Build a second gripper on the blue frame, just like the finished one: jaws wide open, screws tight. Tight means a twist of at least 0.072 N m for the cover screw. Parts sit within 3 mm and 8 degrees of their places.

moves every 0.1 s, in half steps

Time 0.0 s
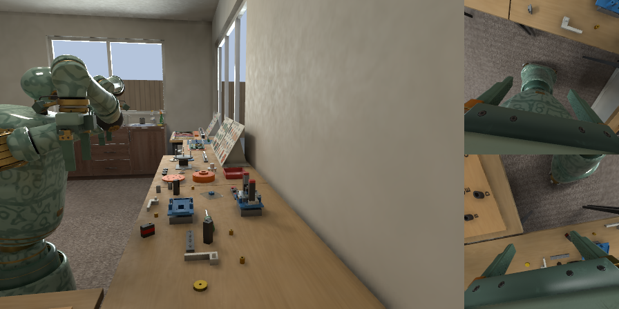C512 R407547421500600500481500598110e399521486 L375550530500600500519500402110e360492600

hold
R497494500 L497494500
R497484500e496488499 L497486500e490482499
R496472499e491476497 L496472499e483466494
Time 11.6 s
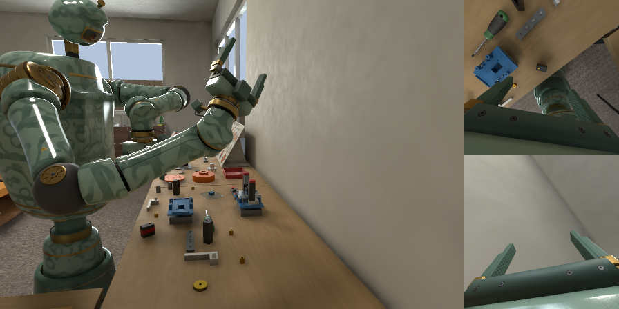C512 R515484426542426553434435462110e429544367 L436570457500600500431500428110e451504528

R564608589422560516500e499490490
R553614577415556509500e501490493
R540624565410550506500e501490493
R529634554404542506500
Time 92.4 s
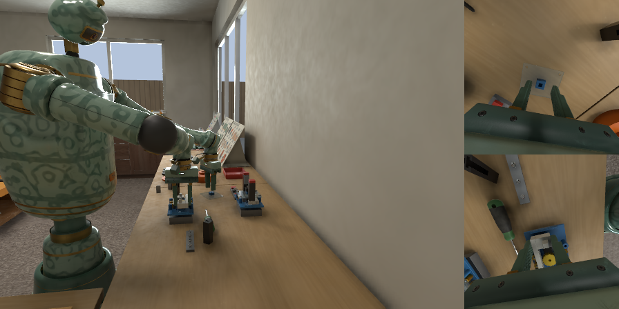C512 R461597481501600496401500484036e460526412 L479606552500600500444500583039e417540587

hold
R497504500
R496504499
R496506499
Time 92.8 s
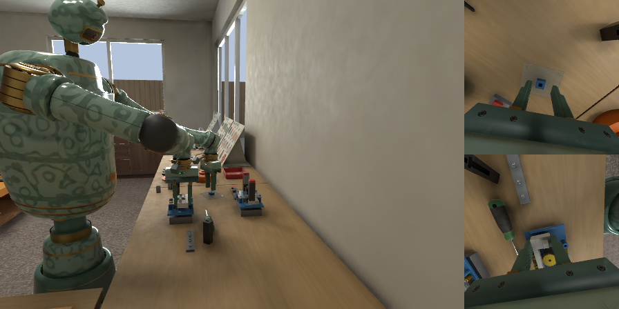C512 R461597481501600495401500484036e460526413 L480605552500600500444500583039e417540587

R496506499
R496508499
R499510499
hold
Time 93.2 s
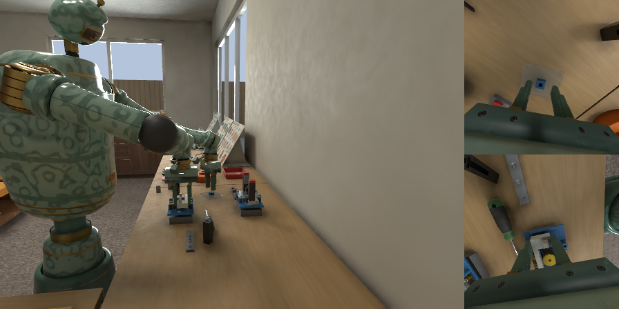C512 R460597481501600496401501484036e460526412 L480605552500600500444500583039e417540587

hold
hold
R499502499494500500500
R500496500493500501500
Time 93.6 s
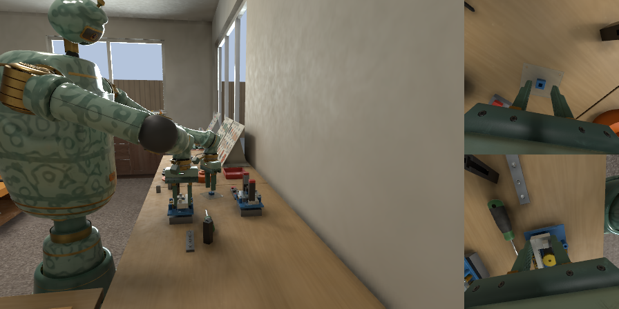C512 R460597481501600495401500484036e460526413 L479606552500600500444500583039e417540587

hold
R503500500
R501502499
R497502500
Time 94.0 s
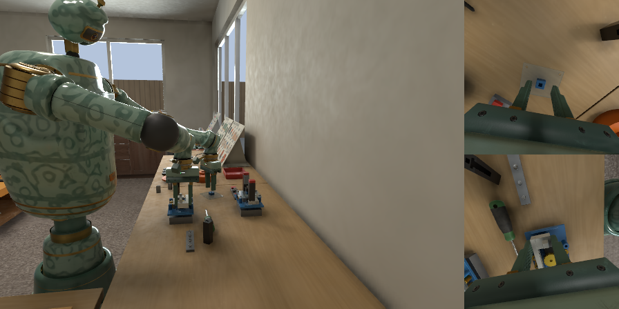C512 R461597481501600492401499484036e460525414 L480606552500600500444500583039e417540587

hold
R494502500
hold
R496504499
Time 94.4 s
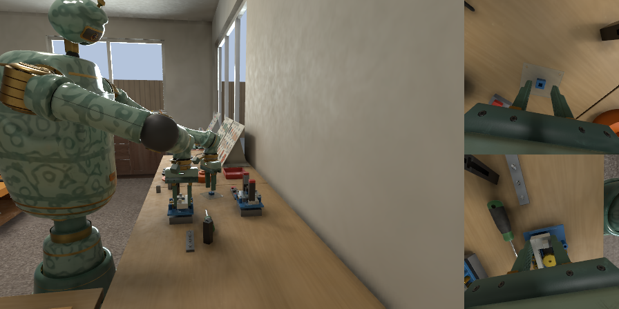C512 R460598481501600493401500484036e460525414 L480606552500600500444500583039e417540587

R500504500499500501500
hold
hold
hold
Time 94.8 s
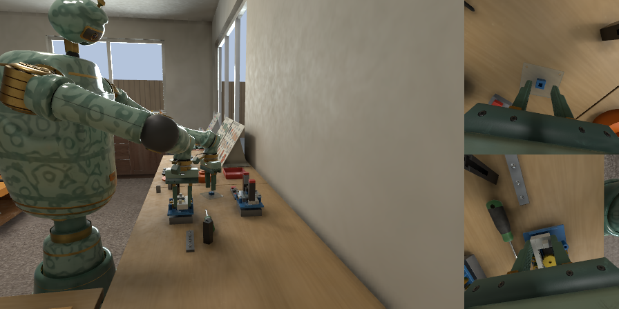C512 R460598481500600492401499484036e460526415 L480606552500600500444500583039e417540587

R501510499
R503520500
R500520500
R497512500
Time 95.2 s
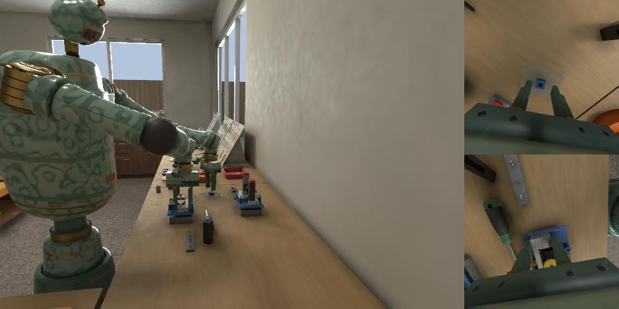C512 R461601481500600492401499484036e459528415 L480606552500600500444500583039e417540587

hold
R499506499500500500500
hold
hold
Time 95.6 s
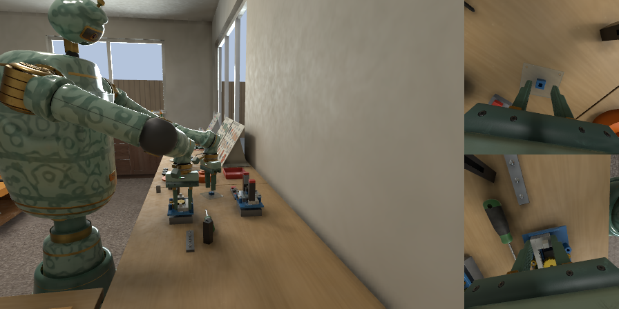C512 R461601481501600492401500484036e459528415 L479606552500600500444500583039e417540587

L504510501
L507520501
L506526500
L503524500
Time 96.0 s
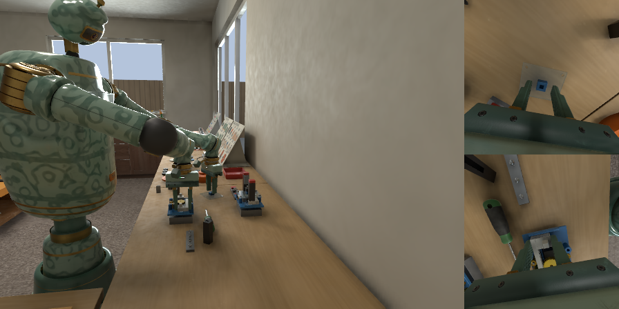C512 R461601481501600492401500484036e459528415 L481610552500600500444500583039e417541585

L500516500
R499506499499500501514 L500508500500500500470
R499506499499500501510 L500504500
R499502501500500500500
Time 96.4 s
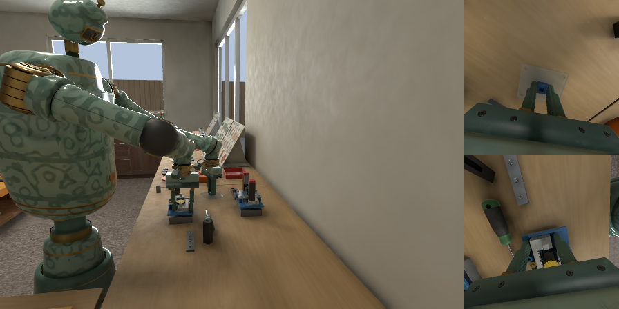C512 R461602481500600492401499484046e459528415 L481612552499600500444500583019e417542584

hold
R500494500 L499496501
R499470499 L499478501501494499500
R500444494500496500500 L496452499501484499500
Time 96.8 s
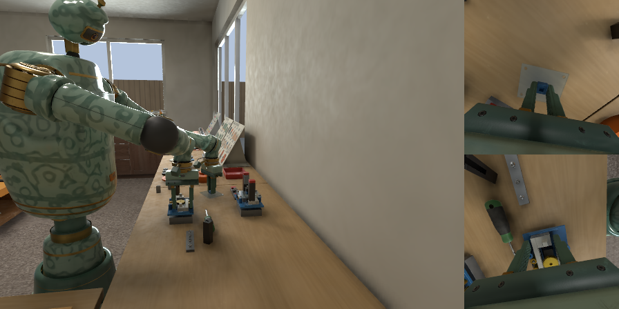C512 R461598481501600492401499484046e460527415 L481609552500600500441500581019e417542585

R503436483501478499500 L490428485500474500500
R507444467503456500495 L483418469499466501500
R512462450501444501500 L476424445499460501500
R515480439501442501494 L468438427500458503500
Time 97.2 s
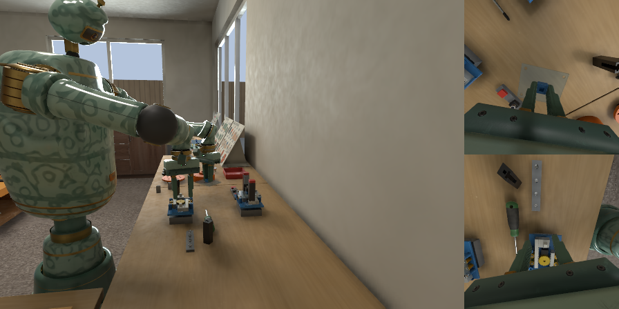C512 R463588473503600494412500453036e461520406 L477593544501600500422501563019e418535589

R518492433503442503500 L466454415500458503500
R519500432503442503494 L464466408500458500500
R521506433501442501500 L463478401500458500500
R522510435501440501494 L461486400499460501500
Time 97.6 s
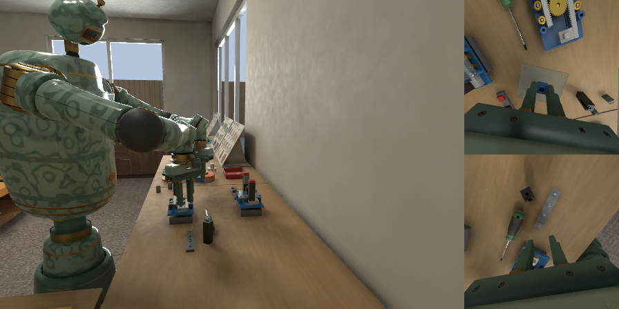C512 R466588460503600497435500424030e457521391 L470587527501600500408500540019e425533584

R522520438501440501500 L461490400499460501500
R518528442501442501500 L463494401499458501500
R514538449501442501500 L464502405499458501500
R511546458500442503500 L465508410500460500500e529512436
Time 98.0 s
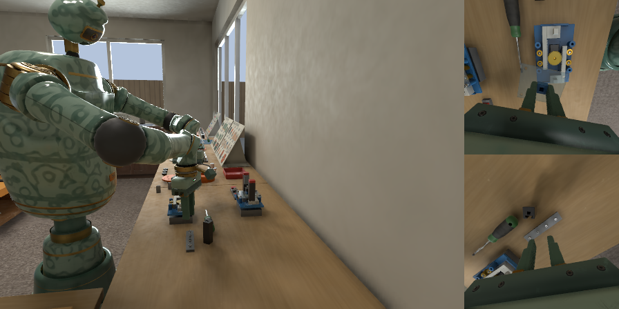C512 R471595447502600500479500402024e451525379 L462586504500600500400500506019e434532572

R507552470500444503500 L468518424500464500500
R507552482501450501500 L473526439499468499500
R504544493501462501500 L481532465497476500500
R501532499500472500500 L493532484500486500500
